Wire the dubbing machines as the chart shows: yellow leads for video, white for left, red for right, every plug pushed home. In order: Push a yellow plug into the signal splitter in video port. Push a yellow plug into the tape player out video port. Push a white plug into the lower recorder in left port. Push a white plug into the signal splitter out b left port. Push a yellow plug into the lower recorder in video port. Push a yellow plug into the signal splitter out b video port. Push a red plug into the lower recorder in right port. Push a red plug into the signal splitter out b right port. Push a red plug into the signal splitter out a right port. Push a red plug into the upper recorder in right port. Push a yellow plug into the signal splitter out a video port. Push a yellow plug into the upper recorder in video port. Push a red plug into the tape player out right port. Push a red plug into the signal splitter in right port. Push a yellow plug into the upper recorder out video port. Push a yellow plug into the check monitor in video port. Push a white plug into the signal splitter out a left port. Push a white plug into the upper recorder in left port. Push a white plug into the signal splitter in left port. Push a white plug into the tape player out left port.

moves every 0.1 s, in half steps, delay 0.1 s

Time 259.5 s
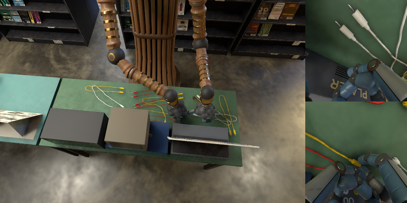C566 R543814360529595489592469475000t500517652i519500679m500476611r480500679e440728429 L584811351512595472522525594000t500486659i641501660m500524613r480500679e578756475

Li499499501
Rt500502499 Li496496502
Rt500502499 Li497497502
Rt500502500 Li499499500
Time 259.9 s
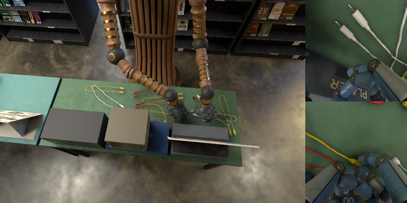C566 R543814360529595489592469475000t500517653i519500679m500476611r480500679e440728429 L584811351512595472522525594000t500486659i640501660m500524613r480500679e578756475

Rt500502500 Li501501499
hold
Rt500504495 L501498503
L504498502
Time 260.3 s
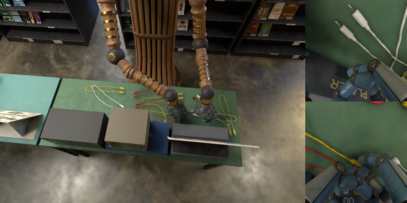C566 R543814360529595489592469475000t500515656i519500679m500476611r480500679e440728429 L584811351512595472522525594000t500486659i639500661m500524613r480500679e578756475

Rt500504494 L504500500
L504500500
Li502500499
Li504500498
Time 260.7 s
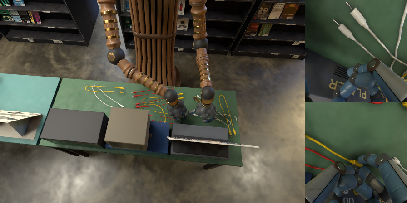C566 R543814360529595489592469475000t500517652i519500679m500476611r480500679e440728429 L585812350512595472522525594000t500486659i639500661m500524613r480500679e579756474

Li504500497
Rt500502498 Li501500499
Rt500502499 Li499500501
Li499500501
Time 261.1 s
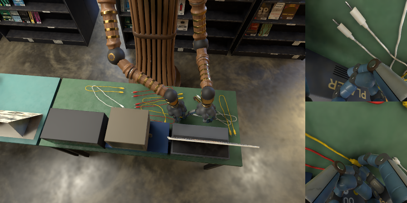C566 R543814360529595489592469475000t500517652i519500679m500476611r480500679e440728429 L585812350512595472522525594000t500486659i642500659m500524613r480500679e579756474

Rt500502500
Rt500502500
Rt500502500
Rt500503498
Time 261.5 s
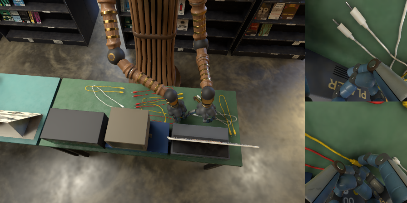C566 R543814360529595489592469475000t500516655i519500679m500476611r480500679e440728429 L585812350512595472522525594000t500486659i641500660m500524613r480500679e579756474

Rt500504495
Re513512513
Rt500504494e519524525
Re521524526
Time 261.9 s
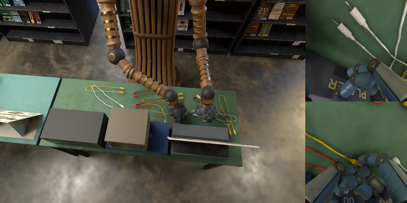C566 R543813360529595489592469475000t500516654i519500679m500476611r480500679e440729430 L585812350512595472522525594000t500486659i641500660m500524613r480500679e579756474

Re521518524
R499498502e522516522 Li499500500
Rt500502498e522516522
Rt500502499e522516522
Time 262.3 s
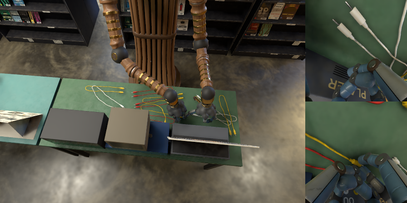C566 R543813360529595489592469475000t500517652i519500679m500476611r480500679e444734436 L585812350512595472522525594000t500486659i641500660m500524613r480500679e579756474

Re523512521
Rt500502499e521510520 Li501500499
Rt500502499e522510518 Li502500499
R499498506t500502500 L504492502
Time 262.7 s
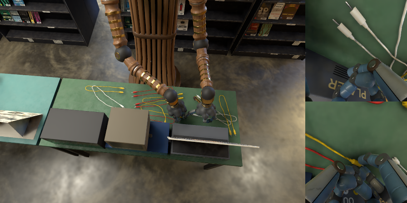C566 R543813360529595490592469475000t500517653i519500679m500476611r480500679e448738441 L585812350512595472522525594000t500486659i639500661m500524613r480500679e579756474

R500498513t500502500 L511482501i502501499
R499496515t500503498 L515472501i500501500
R501498516t500504495 L520464501i499500501
R501498516 L515462501
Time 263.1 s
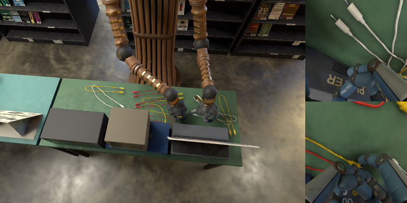C566 R543813362529595489592469475000t500515656i519500679m500476611r480500679e449740444 L588808350512595472522525594000t500486659i642500660m500524613r480500679e580756474

R499500515t500504494 L509464500
R498498513 L502466501
R499496511 L497466501
R491480509501502498500r501499499 L497474501
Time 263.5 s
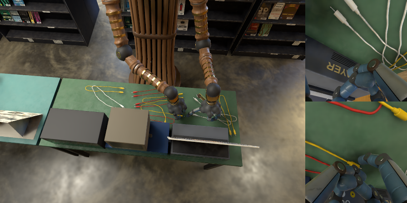C566 R544813365529595489592469475000t500517652i519500679m500476611r480500679e449742446 L590801350512595472522525594000t500486659i641500661m500524613r480500679e583755472

R479458507500504496500t500502498
R461444516502508492500t500502499r500499500
R446440531505512485500r499500501 L498498504
R440446539507516481500t500502499
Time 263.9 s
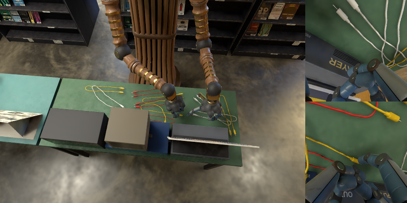C566 R539806367532594488590466472000t500517652i519500679m500476611r481499678e444745450 L590798350512595472522525594000t500486659i641500661m500524613r480500679e583755472

R442456545508520479500t500502499
R452468543510520476500t500502500 L492498507
R460480536510520476500t500502500 L485496513504500502500e505498498
R465486534510520476500 L478496518505498503500
